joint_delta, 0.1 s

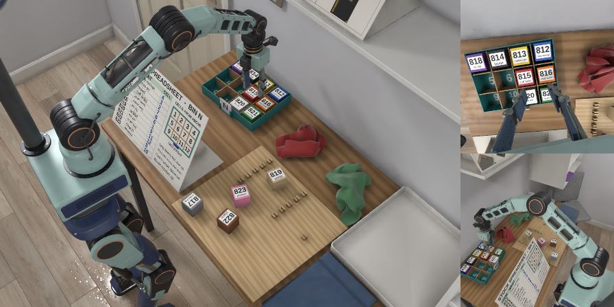R joints 5 55 17 71 -17 55 0, 647 47 930, 1 0 -100, 26 -97 0, 52. Torso joints 429. Base. Camera -92 -991 2251, 31 51 -80, 83 -56 -4

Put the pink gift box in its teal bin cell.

R559463515581486466408500 B500500500
